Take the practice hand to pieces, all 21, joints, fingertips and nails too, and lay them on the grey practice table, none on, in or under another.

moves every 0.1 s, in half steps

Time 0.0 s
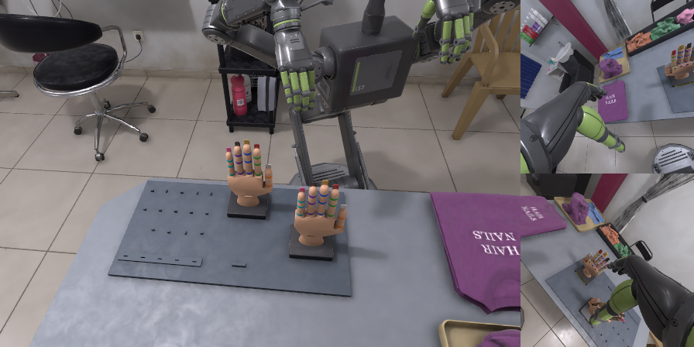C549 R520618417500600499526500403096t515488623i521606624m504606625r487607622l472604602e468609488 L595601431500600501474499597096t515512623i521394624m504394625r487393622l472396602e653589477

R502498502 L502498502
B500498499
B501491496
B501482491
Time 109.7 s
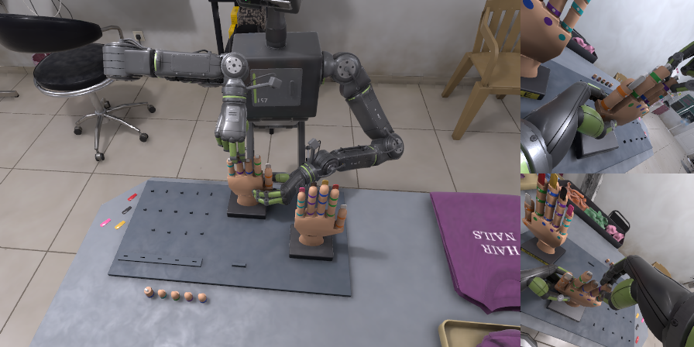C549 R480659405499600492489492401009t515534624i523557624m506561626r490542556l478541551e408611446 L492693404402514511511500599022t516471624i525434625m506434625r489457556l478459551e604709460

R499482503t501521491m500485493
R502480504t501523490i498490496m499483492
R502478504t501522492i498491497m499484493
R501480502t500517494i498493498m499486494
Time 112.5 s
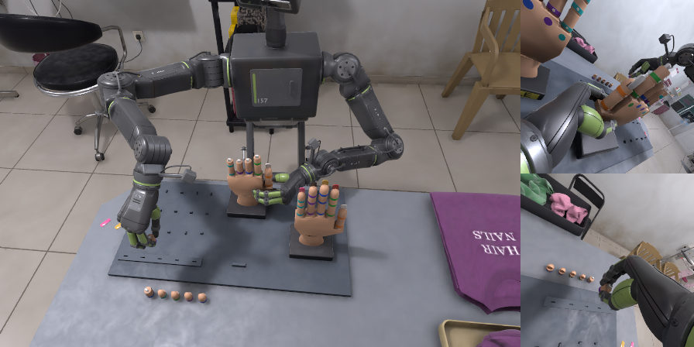C549 R424678352498600495460495409009t515534624i523556625m507560626r490543556l478541551e397632444 L491693404402514511511500599022t516471624i525434625m506434625r489457556l478459551e604709460

R444562443496512502500
R446564442496512502500
R447568446496512500500
R457578455496510500500t500516495i499496498e526532470
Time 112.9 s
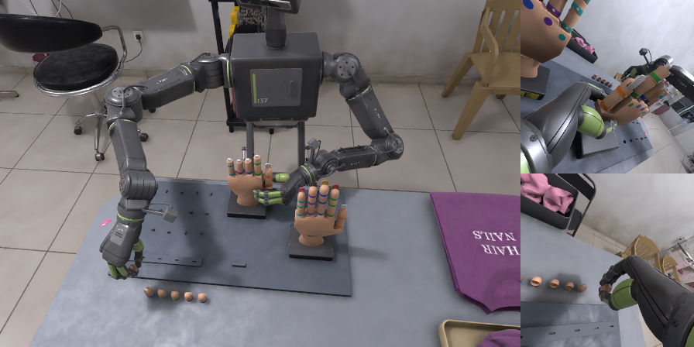C549 R412693340497600494452494413009t515534624i523556625m507560626r490543556l478541551e401639438 L491693404402514511511500599022t516471624i525434625m506434625r489457556l478459551e604709460

R469584467496508502500e522540476
R486580482t500514495i499497498m499488494e516540482
R498570494i499497499 Lt500471489i496518494
R503548501t499513496i500498499m499489495
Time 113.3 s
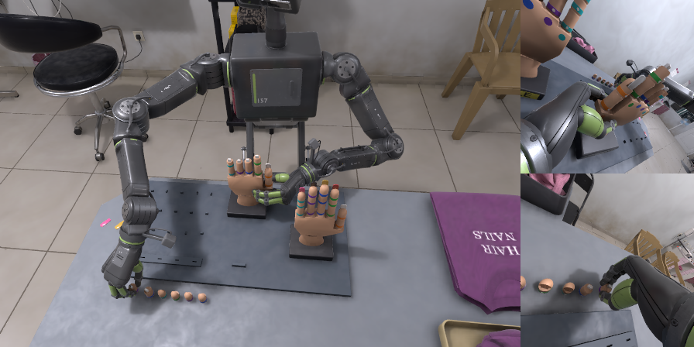C549 R408709337496600494450492414010t515533624i523556625m506560626r490543556l478541551e405647434 L491693404402514511511500599022t515471624i524434625m506434625r489457556l478459551e604709460

R503530501t499512496
R503512501t500513496
Rt500514496
R503496501m500488495
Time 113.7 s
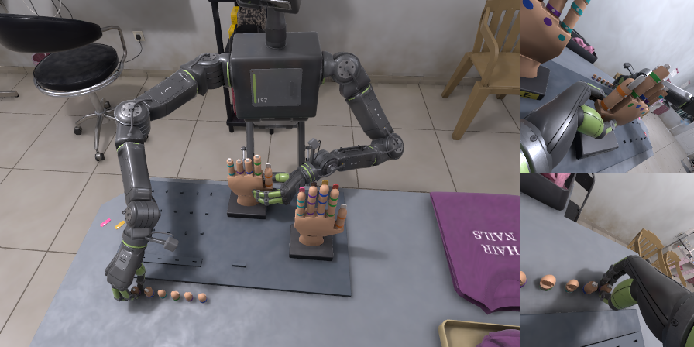C549 R409712337496600493450492414010t515533624i524556624m506560626r490543556l478541551e405649434 L491693404402514511511500599022t515471624i524434625m506434625r489457556l478459551e604709460

hold
hold
hold
hold
R503496501t499512496i499498500m499489495
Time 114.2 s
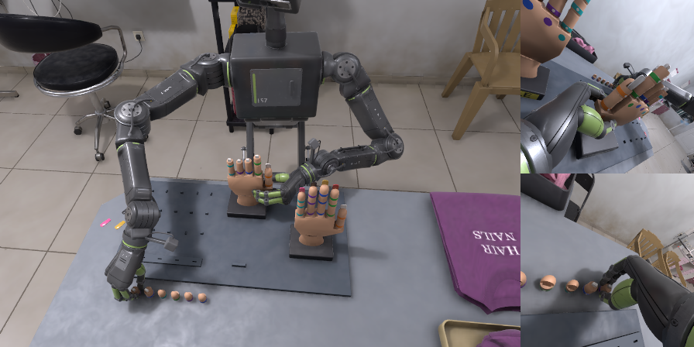C549 R409712337496600493450492414010t515533624i524556624m507560626r490543556l478541551e405649434 L491693404402514511511500599022t515471624i524434625m506434625r489457556l478459551e604709460

hold
hold
Rt499511496i500498499
Ri500499499
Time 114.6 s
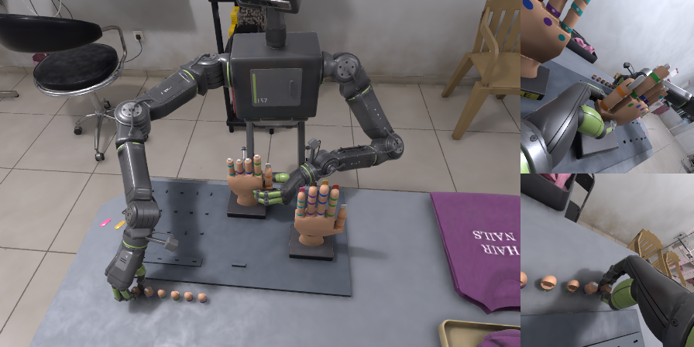C549 R409712337496600493450492414010t515533624i523556625m506560626r490543556l478541551e405649434 L491693404402514511511500599022t515471624i524434625m506434625r489457556l478459551e604709460

Rt500506499i500499500m500495498
R501498502t500500501i500500501m500500501
R501500502t500498500i500502500m500502500
Rt500497500i500505500m500504500
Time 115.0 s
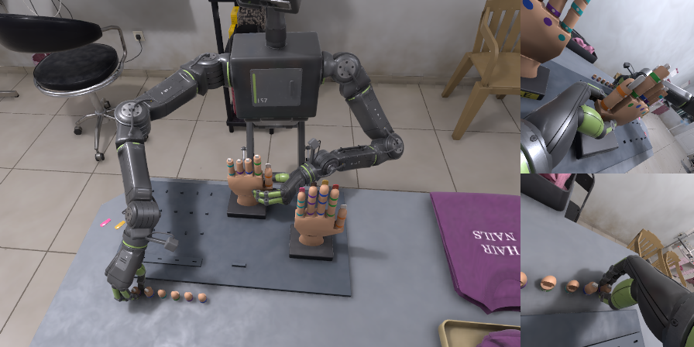C549 R409712337496600493450492414013t515532625i524557625m506562627r490543556l478541551e405649434 L491693404402514511511500599022t515471624i524434625m506434625r489457556l478459551e604709460

Rt500490500i500513500m500511499r500499502l500500501
Rt500487500i500516500m500514499r500496504l500499504
R501490502t500491500m500509499r500499505l500499503
R501474502r500499503l501498505
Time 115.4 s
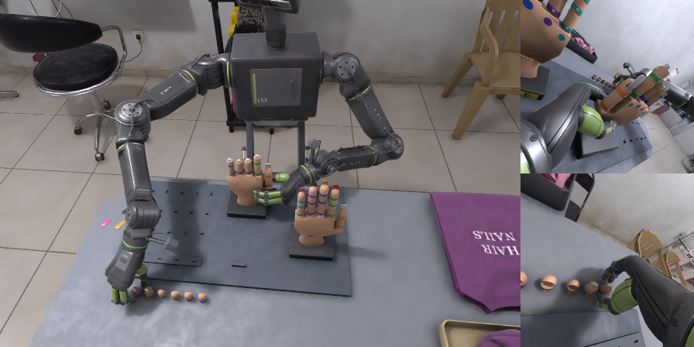C549 R409712337496600493450492414039t515520625i524573625m506575626r490541560l478540554e405649434 L491693404402514511511500599022t515471624i524434625m506434625r489457556l478459551e604709460

R503452503r500501504l500500503
R505434507l500500503
R518420516500498500500r499500503l500500502
R538418534500492500500 Lt499472489
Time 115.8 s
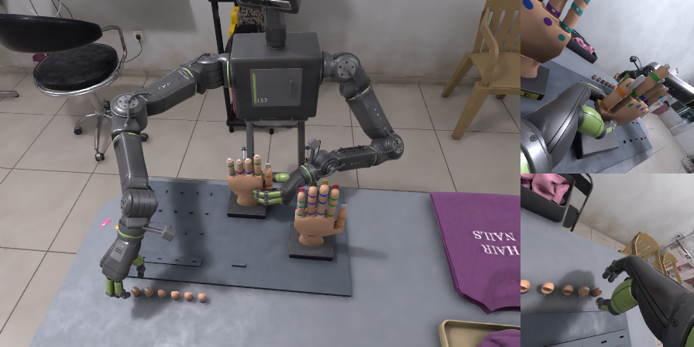C549 R411700338496600493450492414040t514519625i524574625m506575625r490541564l478540558e404643436 L491693404402514511511500599022t515471624i524434625m506434625r489457556l478459551e604709460

R557422550500488500500r500500502
R567432557500488500500r500500501l501500501
R572438559502488499500r500499501
R574440563502486499500r500499501
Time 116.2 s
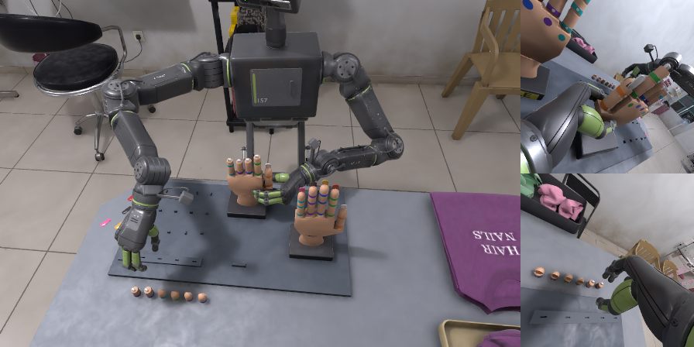C549 R424685349497600492458491410040t514519625i524574625m506575625r490541565l479540559e399635442 L491693404402514511511500599022t515471624i524434625m506434625r489457556l478459551e604709460

R574440563502486499500
R574438563502486499500
R575438560502486499500e505462511
R573440561501486502500
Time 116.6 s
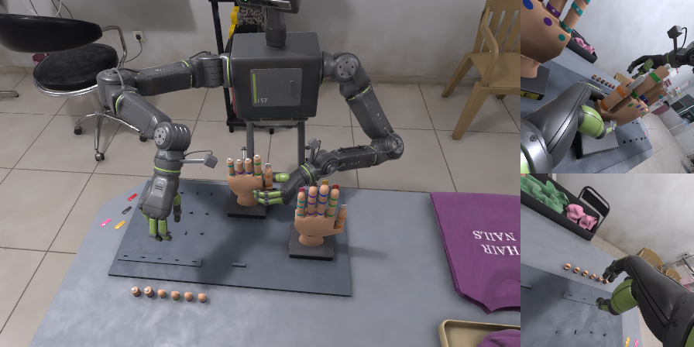C549 R440672361498600492467492406040t514519625i524574625m506575625r490540566l479540560e397629445 L491693404402514511511500599022t515471624i524434625m506434625r489457556l478459551e604709460

R575440562501486502500
R575440560502486499500
R573440561502486499500
R573442561502486499500
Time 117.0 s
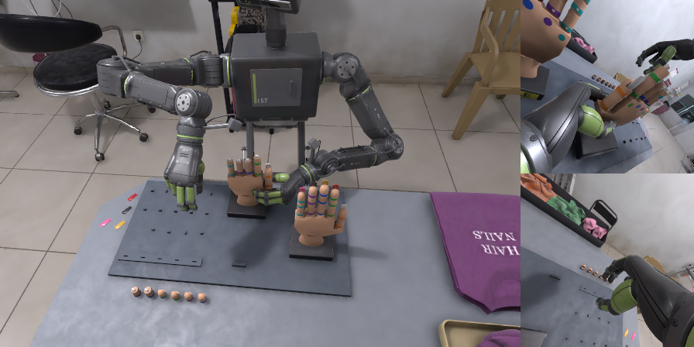C549 R456659374498600492477492403040t514519625i524574625m506575625r490540566l479540560e400621446 L491693404402514511511500599022t515471624i524434625m506434625r489457556l478459551e604710459

R575446562502488499500
R579452565500488500500
R582466568500490500500
R583478570502492499500e544460491
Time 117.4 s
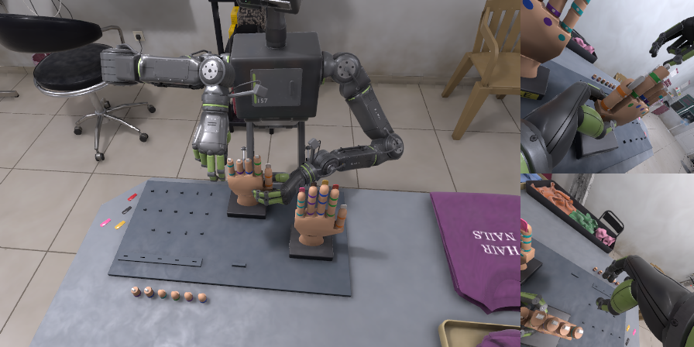C549 R472650388499600491486491401040t514519625i524574625m506575625r490540566l479540560e407614445 L491693404402514511511500599022t515471624i524434625m506434625r489457556l478459551e604710459

R582492568502494499500e549460488
R580504567
R566512555
R547512541
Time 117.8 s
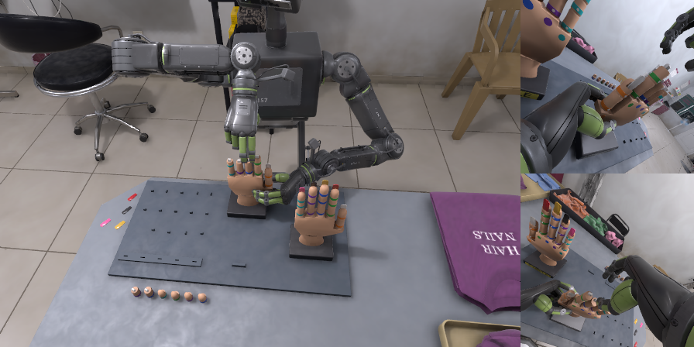C549 R489650401499600492488492401040t514519625i524574625m506575625r490540566l479540560e417606442 L491693404402514511511500599022t515471624i524434625m506434626r489457556l478459551e604709460

R528508525
hold
R502498504
hold
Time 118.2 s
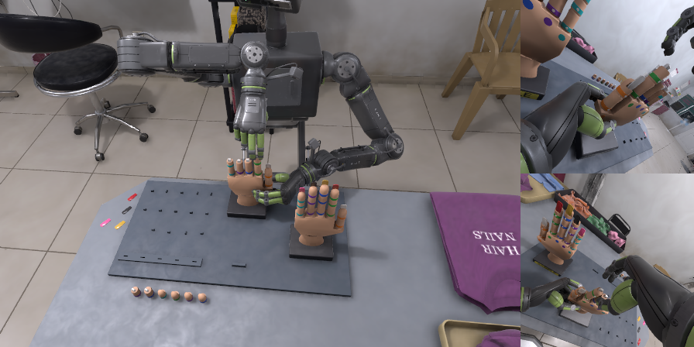C549 R493651404499600492488492401040t514519625i524574625m506575625r490540566l479540560e420605441 L491693404402514511511500599022t515471624i524434625m506434625r489457556l478459551e604709460

hold
R496522502t501513500i500489501m500488500
R496542502
R496544502t500513500i500488500m500487500
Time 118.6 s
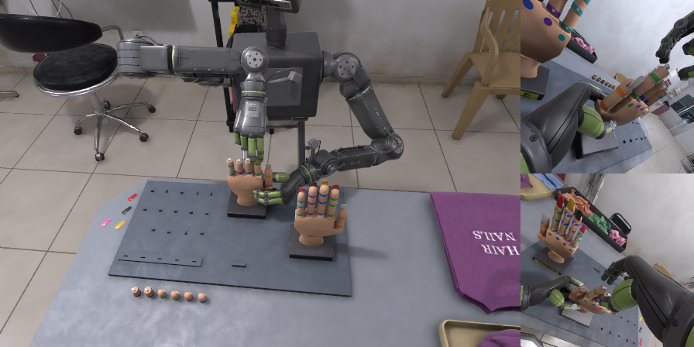C549 R493656404499600493488493401023t515528625i524566626m506566626r490540566l479540560e420607440 L491693404402514511511500599022t515471624i524434625m506434625r489457556l478459551e604709460

R499530503t500504499i499496499m500497499
Rt501513496i499493498m500494497r500500498l500500498
Rt502523490i498489495m499489494r500500497
R501500502t503528487i498486494m499485493r500500497l501500497
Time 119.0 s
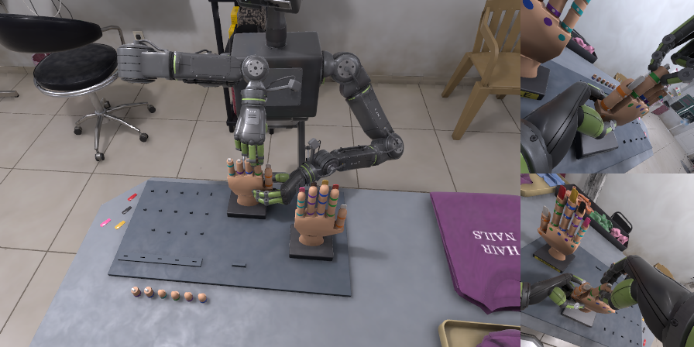C549 R492660404499600493488493401011t516535623i523560625m506562625r490540564l479540558e420609439 L491693404402514511511500599022t515471624i524434625m506434625r489457556l478459551e604709460

Rt502520492i499491497m499489495r500500497
Rt501517494m500489496r500500497l501501498
R499498503r500500497l500500498
Rr500500497l500500498
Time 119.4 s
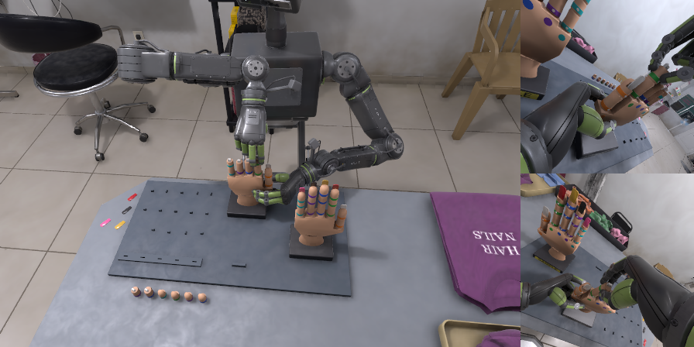C549 R492660404499600492488492401010t516536623i524559625m506562625r490540561l479540555e420609439 L491693404402514511511500599022t515471624i524434625m506434625r489457556l478459551e604709460

hold
Rt501518493r500501497l500501498
hold
hold
Rr500501499l500501498
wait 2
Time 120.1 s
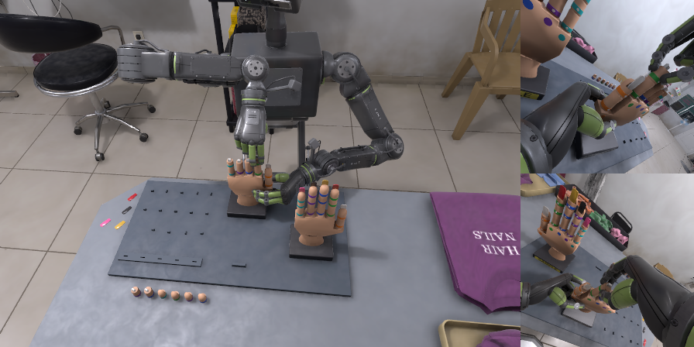C549 R492660404499600492488492401010t516535623i524559624m506562625r490541557l478542551e420609439 L491693404402514511511500599022t515471624i524434625m506434625r489457556l478459551e604709460

R501494502r499501499
R501492502
R501488502
R499486503t501521491i498490496m500487494r500501500
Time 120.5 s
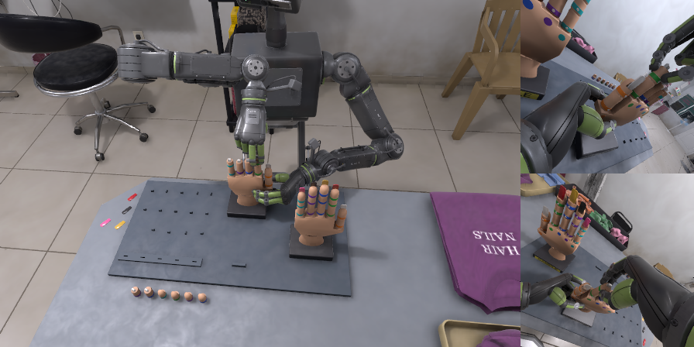C549 R492660404499600493488493401010t516535623i524559624m506562625r490542556l478542551e420609439 L491693404402514511511500599022t515471624i524434625m506434625r489457556l478459551e604709460

R499484503t502524490i498489496m500486493
R501482502t502526488i497488495m499485492
R501482502
R499486503t502525489m499486493
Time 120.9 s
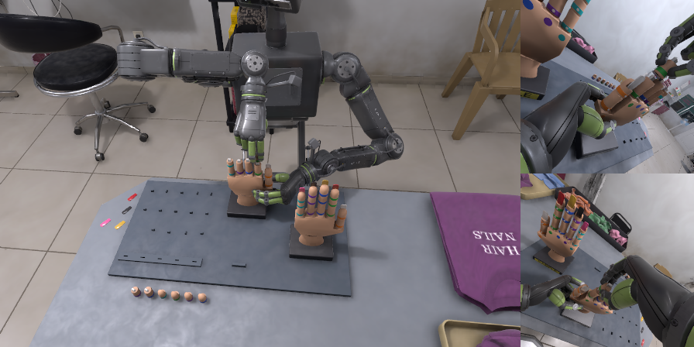C549 R493657404499600492489492401009t515536623i523558624m505561625r490543556l478542551e420608439 L491693404402514511511500599022t515471624i524434625m506434626r489457556l478459551e604709460

R499486503t501517493i499492497m500489495r500501499
R499482503t501517494
R499486503m500490496
hold
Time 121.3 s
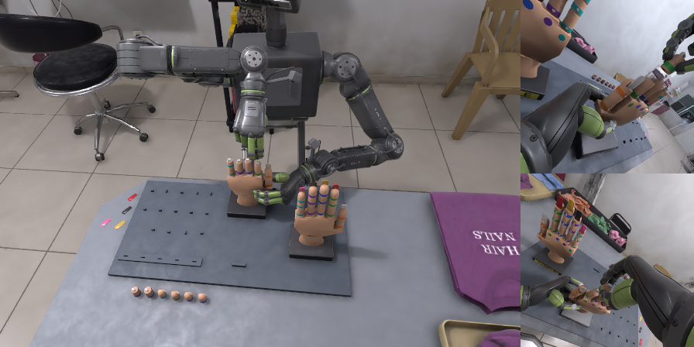C549 R492654404499600492489492401010t515535624i523558624m505561625r490544556l478542551e420607440 L491693404402514511511500599022t515471624i524434625m506434625r489457556l478459551e604709460

hold
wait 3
R499500503
hold
hold
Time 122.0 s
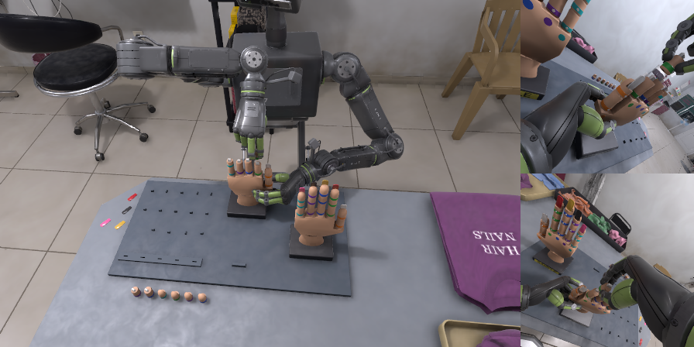C549 R492654404499600493489492401010t515535624i523558624m505561625r490544556l478542551e420607440 L491693404402514511511500599022t515471624i524434625m506434625r489457556l478459551e604709460

hold
R484496492
R465494478500502500500
R445492462502506499500e461514516
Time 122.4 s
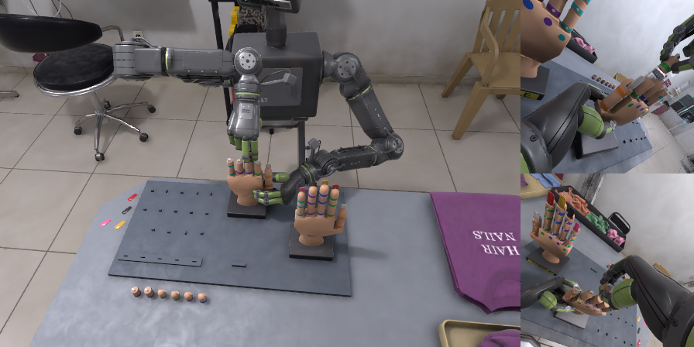C549 R487654400499600493487493401010t515535624i523558624m505561625r490544556l478542551e417608441 L491693404402514511511500599022t515471624i524434625m506434626r489457556l478459551e604709460

R430492451504508498500e455518521
R418492443504508500500
R415492440504510500500t501519493m501489495
R414498438502510499500t501521491i498491496m500488494
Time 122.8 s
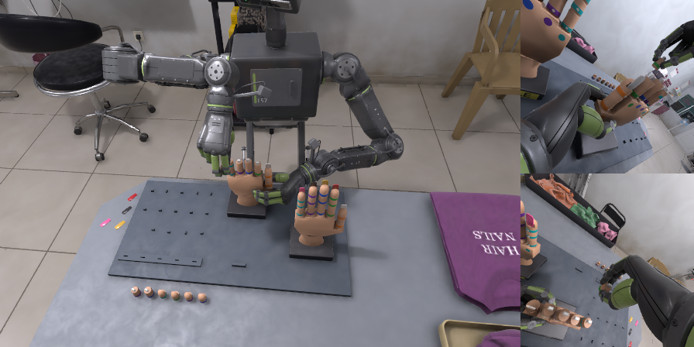C549 R470653388499600497481496402010t515535624i523558624m506561625r490544556l478542551e407613445 L491693404402514511511500599022t515471624i524434625m506434625r489457556l478459551e604709459

R415506440502510499500t502524490i498489496m500486494
R415516442500510500500t502526489
R420526442500512500500t502526488i498488495m500485493
R421534444498512501500m499485493
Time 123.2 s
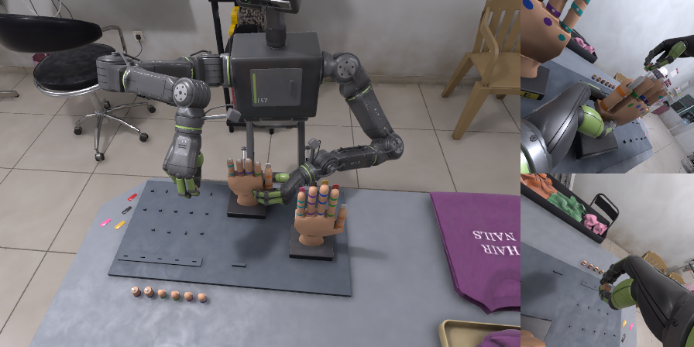C549 R452657375500600498473498404009t515535623i524558624m507562625r490544556l478542551e400620447 L491693404402514511511500599022t515471624i524434625m506434625r489457556l478459551e604709460

R423542445498512501500t502525489i498489495
R427550448496514502500
R427552448496514502500t501521491i498491496m499487494e490524498
R428552447496514502500t502524490i497490496m499486493
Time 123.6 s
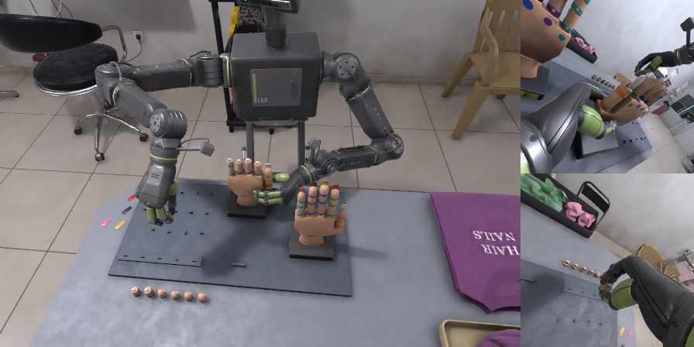C549 R435669363498600497463496407009t515536623i524558624m506562625r490544556l478542551e397627447 L491693404402514511511500599022t515471624i524434625m506434625r489457556l478459551e604709460

R429552449496512502500
R429554449496512502500i498489496m500485493
R427552450496514502500t502525489
R429552449496514502500i498488495
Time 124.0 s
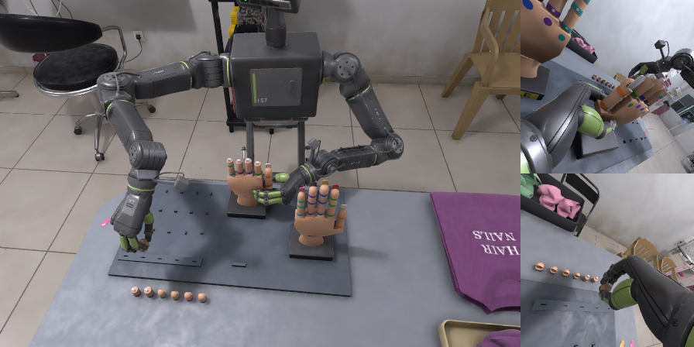C549 R419681352497600495455494411009t515536623i523558624m505561625r490544556l478542551e396633445 L491693404402514511511500599022t515471624i524434625m506434625r489457556l478459551e604709460

R428554447496512502500
R431556448496512500500
R436558451496512500500
R446570459498510501500
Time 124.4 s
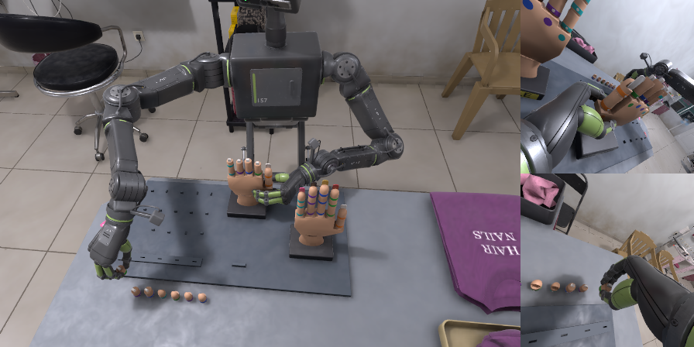C549 R404694341496600494447493416009t515536623i522558624m505561625r490544556l478542551e400640440 L491693404402514511511500599022t515471624i524434625m506434625r489457556l478459551e604709460

R461580469498508501500
R480578482
R498566494
R503548501t502522491i499490496m500487494
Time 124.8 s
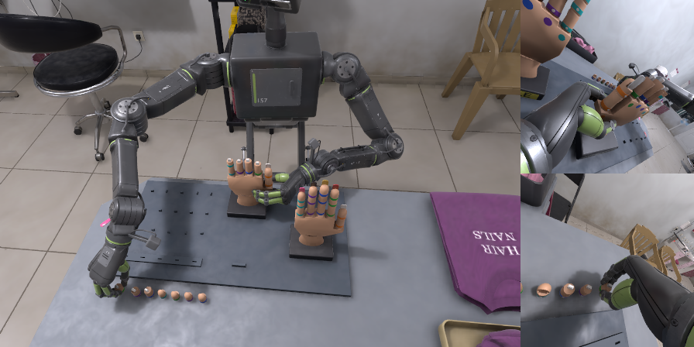C549 R399710338496600494445493417009t515535623i522558624m505561625r490544556l478542551e403648436 L491693404402514511511500599022t515471624i524434625m506434625r489457556l478459551e604709460

R505530502t501516494i499493497m500489495
R503514501
hold
Rt501517494
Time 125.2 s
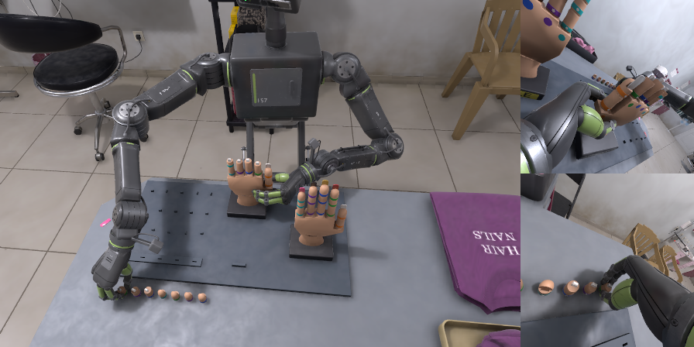C549 R399713338496600494445492417010t515535623i523558624m506561625r490544556l478542551e403650435 L491693404402514511511500599022t515471624i524434625m506434625r489457556l478459551e604709460

hold
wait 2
R503498501
hold
hold
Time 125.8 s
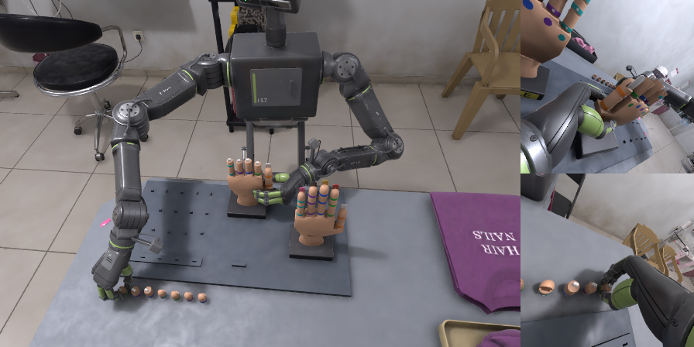C549 R400713338496600494445492417010t515535623i523558624m506561625r490544556l478542551e404650435 L491693404402514511511500599022t515471624i524434625m506434625r489457556l478459551e604709460

hold
Rt501509497i500496499m500494498
R503500503t500499500i500499500m500499500
Rt500498500i500502500m500502500
R501500502t500496500i500504500m500504500
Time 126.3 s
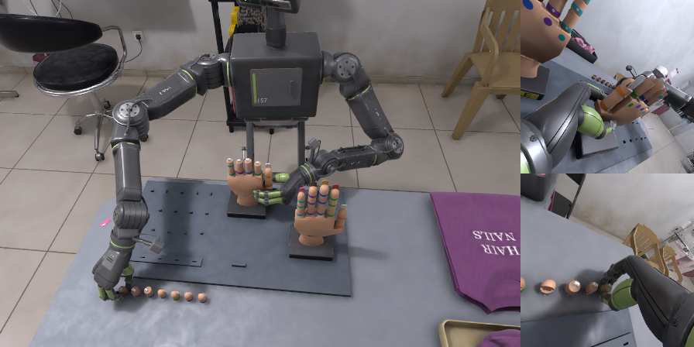C549 R400713338496600494445492417014t514532624i523559624m505563625r490544556l478542551e403650435 L491693404402514511511500599022t515471624i524434625m506434625r489457556l478459551e604709460

Rt500489500i500512500m500511500r500499502l500499501
R501496502t500487500i500513501m500511500r500496504l501497503
R501482502t500491501i500509501m501507500r500499505l500499504
R501464502m501502500r500499503l500499503
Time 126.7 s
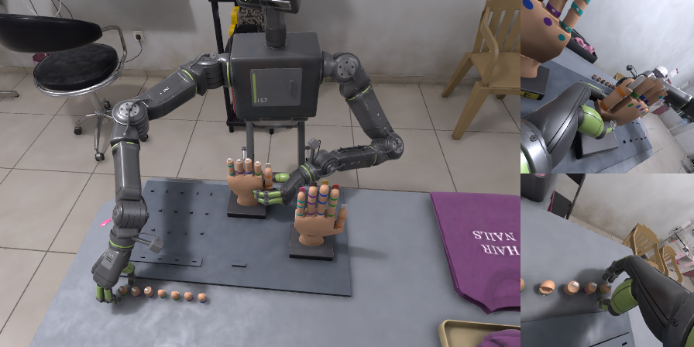C549 R400711338496600494445492417038t514520624i523572625m506574625r490541560l478540554e403650435 L491693404402514511511500599022t515471624i524434625m506434625r489457556l478459551e604709460

R504440505r500501504l501500505
R512422512500498500500
R530416531500494500500i501501500r500501503l501500504
R551422550500488500500r500500502e470452536
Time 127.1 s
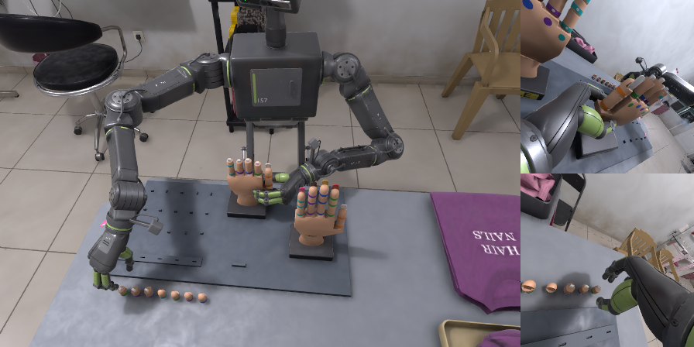C549 R404696342496600493447492415038t514520625i524573625m506574625r490542564l479539559e400643439 L491693404402514511511500599022t515471624i524434625m506434625r489457556l478459551e604709460

R565428562500486500500e470454538
R569436567501484502500r500499501e472468537
R571440568500484500500r500499501e477472533 Lt498472489i498518494
R572442570502484499500e482476529
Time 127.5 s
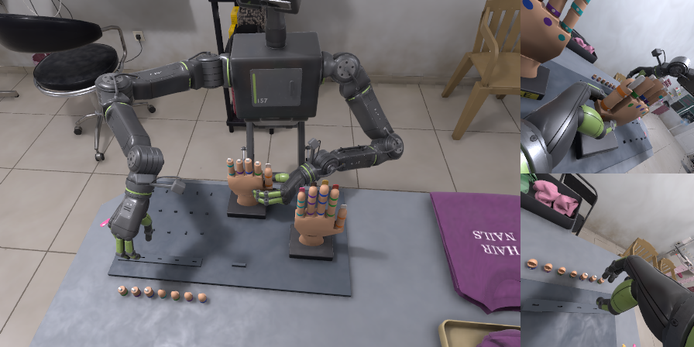C549 R419682356496600492457491410039t514520625i524573625m506574625r490541565l479539560e394635447 L491693404402514511511500599022t515471624i524434625m506434625r489457556l478459551e604709460

R572442570502484499500r500499501e487476525
R571442568502484499500
R571440568502484499500
R572440570502482499500
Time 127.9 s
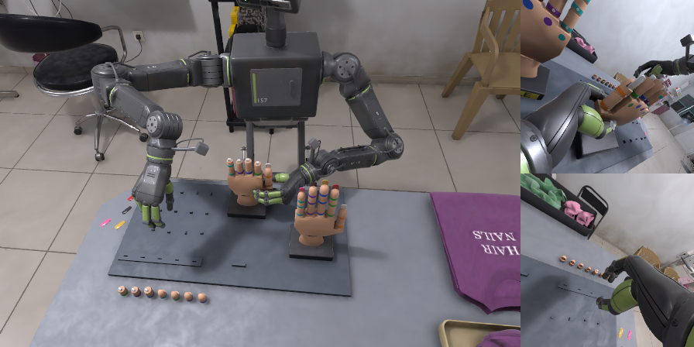C549 R434670370497600492469491405039t514520625i524573625m506574625r490540566l479539560e391630452 L491693404402514511511500599022t515471624i524434625m506434625r489457556l478459551e604709460

R572440570502482499500
R572442570503484501500
R574444569503484501500
R577448570502484499500
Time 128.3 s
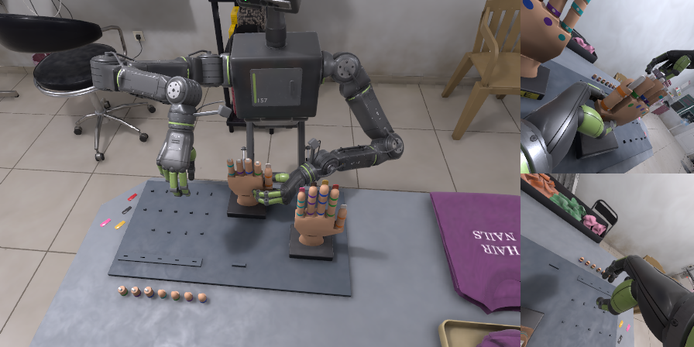C549 R450658384498600492480492402039t514520625i524573625m506574625r490540566l479539560e392624454 L491693404402514511511500599022t515471624i524434625m506434625r489457556l478459551e604709460

R580458573502486499500e521462498
R581472575500490500500e527460493
R578488574500492500500e530464488
R572502570502494499500e532468484
